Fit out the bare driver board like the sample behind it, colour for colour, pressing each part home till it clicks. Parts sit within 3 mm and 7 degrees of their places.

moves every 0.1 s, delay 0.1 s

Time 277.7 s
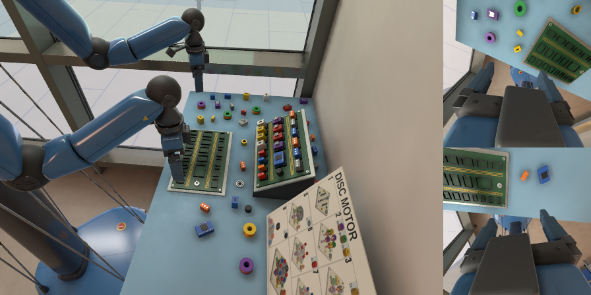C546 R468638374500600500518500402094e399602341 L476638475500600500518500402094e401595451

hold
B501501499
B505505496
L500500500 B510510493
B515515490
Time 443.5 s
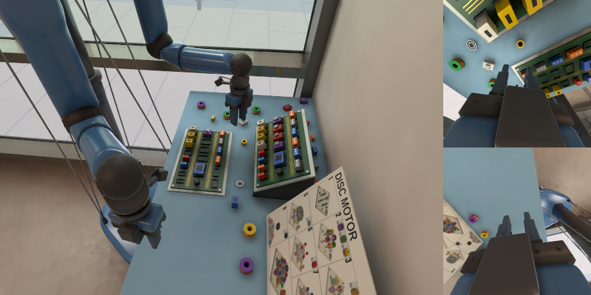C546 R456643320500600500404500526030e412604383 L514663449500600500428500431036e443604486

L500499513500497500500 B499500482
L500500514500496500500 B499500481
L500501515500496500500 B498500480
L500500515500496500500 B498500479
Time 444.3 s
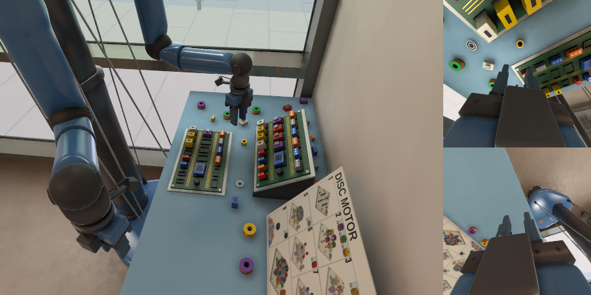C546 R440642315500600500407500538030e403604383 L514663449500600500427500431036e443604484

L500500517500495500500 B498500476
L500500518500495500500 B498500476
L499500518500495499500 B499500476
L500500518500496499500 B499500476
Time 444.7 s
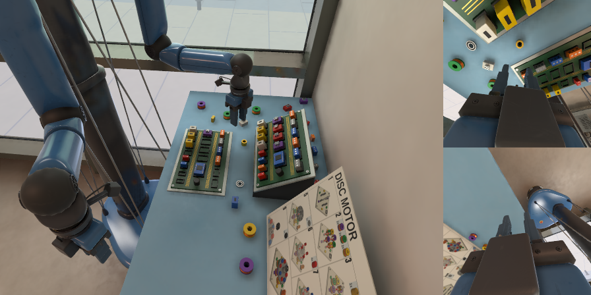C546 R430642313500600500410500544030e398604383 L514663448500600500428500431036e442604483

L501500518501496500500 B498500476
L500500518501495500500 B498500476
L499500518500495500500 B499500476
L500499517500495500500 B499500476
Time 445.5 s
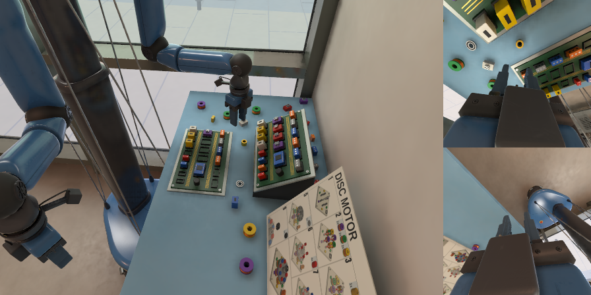C546 R410642311500600500418500557030e389604385 L514663448500600499427500431036e440604480

L500500515501496500500 B499499479
L500500514500496500500 B499499481
L500500513500496500500 B499500482
L500499513500497500500 B499501482
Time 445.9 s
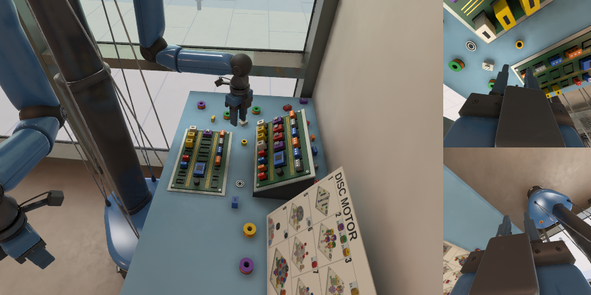C546 R401642311500600500422500562030e385604386 L514663448500600499427500431036e440604477

L500499513500497500500 B499500483
L500500512501497500500 B499500485
L500500510501497500500 B499500486
L500500509500497500500 B499500487
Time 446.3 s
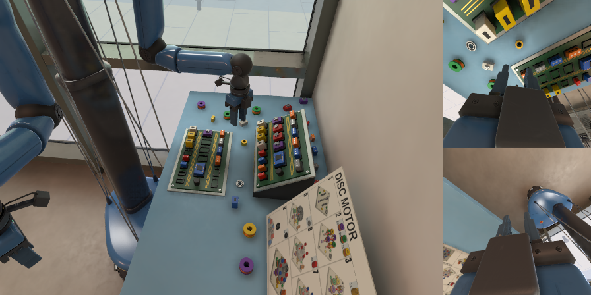C546 R394642311500600500425500566030e381604388 L514663448500600500427500432036e439603475

L500500508500498500500 B499500489
L500500507500498500500 B499500490
L501500506 B499500491
L501500505500499500500 B500500493
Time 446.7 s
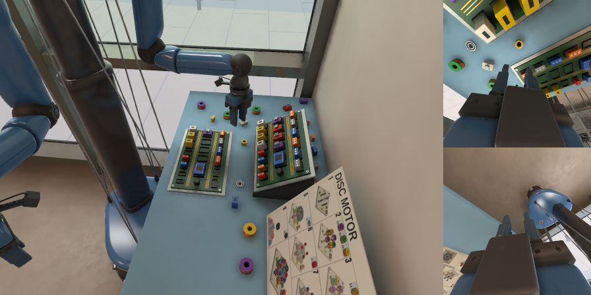C546 R388642312500600500427500569030e379604389 L514663448500600500427500431036e439603474

L500500504 B500500495
L500500503500499500500 B500500496
hold
hold
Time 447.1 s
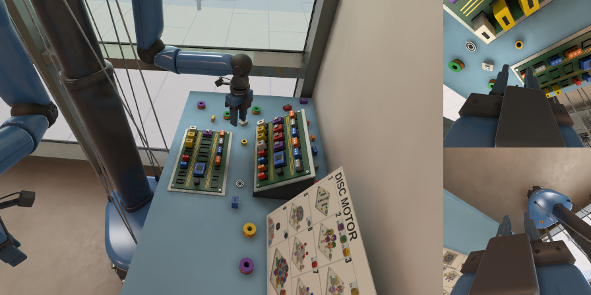C546 R386642312500600500429500570030e378604389 L514663448500600500427500432036e438603473

hold
L504499502500500500510
L509498504
L514497506500501500500
L518497508500502500500
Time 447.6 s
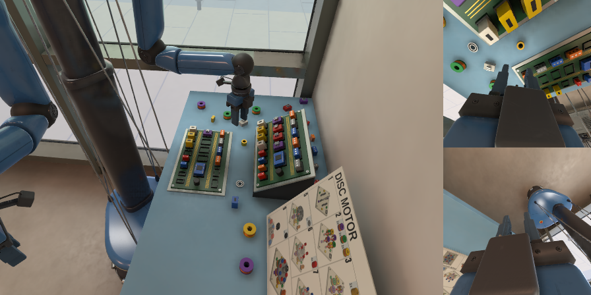C546 R386642312500600500429500570030e378604389 L516662448500600499427500432042e440603472

L522496512500502500500
L526495515500502500500
L530494518500503500500
L532495521501504500500
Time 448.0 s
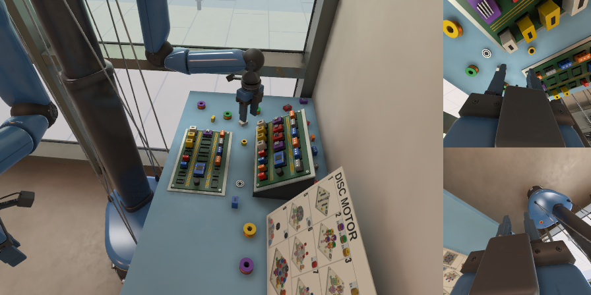C546 R386642312500600500429500570030e378604389 L526661453500600499425499434046e447604469

L532496524501504500500
L531498526500504500500
L529499527500504499500
L528499527501505499500
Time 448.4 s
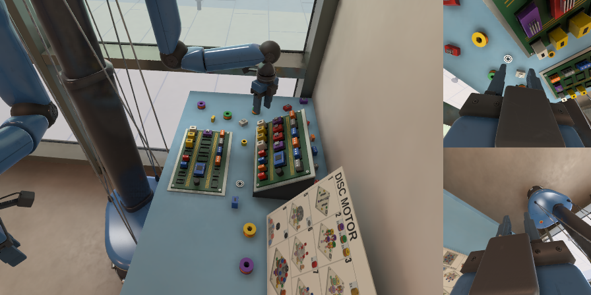C546 R386642312500600500429500570030e378604389 L540659464499600499421499439046e460604468

L528500527501505500500
L528500528500504500500
L527499527500504499500
L526498526500504499500
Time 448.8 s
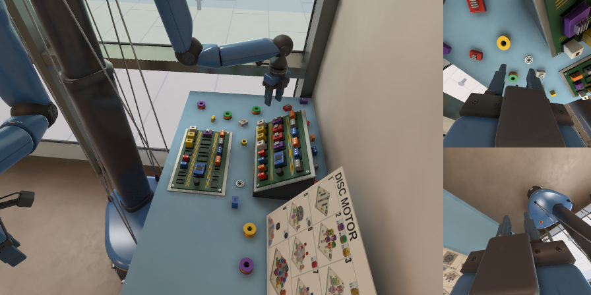C546 R386642312500600500429500570030e378604389 L552659476500600499417499444046e473602470

L524499525501504500500
L522500524501503500500
L519500521500502500500
L517500518500502499500
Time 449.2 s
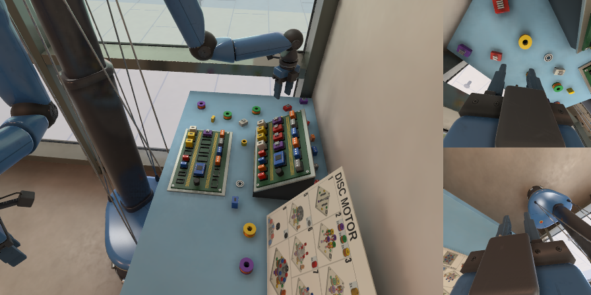C546 R386642312500600500429500570030e378604389 L563659487500600499414499449046e484599474

L515500515
L514500513501501500500
L512500511500502500500
L509500510
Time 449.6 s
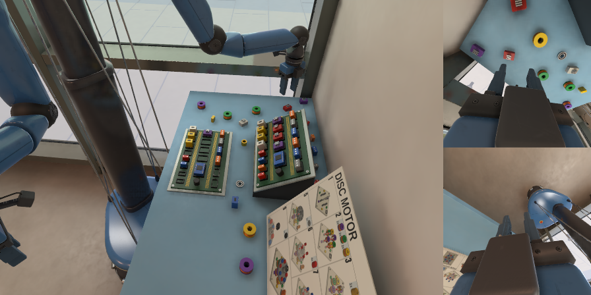C546 R386642312500600500429500570030e378604389 L570660494500600500413500451046e492595477

L507500508
L505500505
L503499502
hold
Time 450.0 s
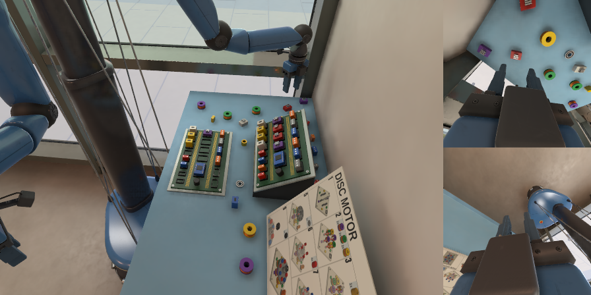C546 R386642312500600500429500570030e378604389 L573660498500600499412500452046e496593479

hold
L500500500
hold
R500502500 L500502500
R500508500e500508500 L500508500e500509500
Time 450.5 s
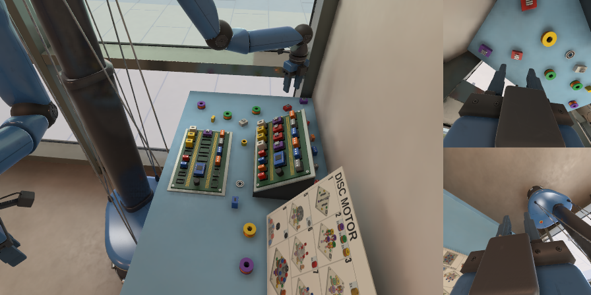C546 R386643312500600500429500570030e378604389 L573660498500600499412500452046e496593479

R500516500e500517500 L500516500e500518500
R500523500e500522501 L500523500e500522500
R500526500e500521501 L500526500e501521500
R500524500e500521501 L500524500e500520500
